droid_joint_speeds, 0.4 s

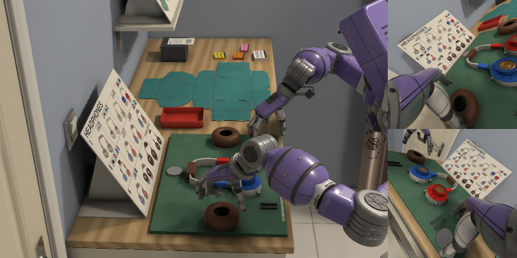R joints 131 69 -83 133 77 -73 47, 451 -178 56, 0 0 -100, 94 34 0, 78, tips 15 0 124, 24 93 126, 6 94 126, -10 40 66. L joints 132 58 -86 99 88 -65 16, 584 216 80, 3 -1 -100, -89 45 -3, 96, tips 15 12 123, 23 -104 125, 7 -106 125, -10 -41 66. Torso joints 364. Base. Camera 537 1467 988, 8 -87 -48, -100 -8 -3

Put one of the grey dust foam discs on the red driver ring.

[-0.05, 0.13, 0.01, 0.00, 0.11, 0.11, -0.28, 0.18, 0.000, 0.000, 0.000, 0.000, 0.000, 0.000, 0.000, 0.000, 0.000, 0.000, 0.000, 0.000, 0.00, 0.00, 0.00, 0.00, 0.00, 0.00, 0.00, 0.00, 0.000, 0.000, 0.000, 0.000, 0.000, 0.000, 0.000, 0.000, 0.000, 0.000, 0.000, 0.000, 0.000, 0.000, 0.000, 0.000]
